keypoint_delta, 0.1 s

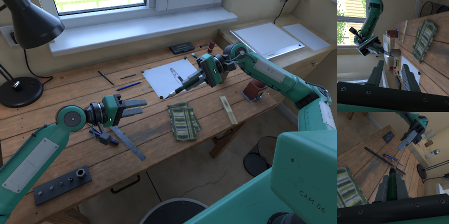R 138 486 485, -78 45 -43, -58 -77 25, 14. L -20 504 381, 87 22 45, -25 97 1, 39. Base. Camera 699, 11 80 59, 99 -14 0

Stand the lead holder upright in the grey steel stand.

R494511476479461496499481491 L495501474509479501496477505 B500500500
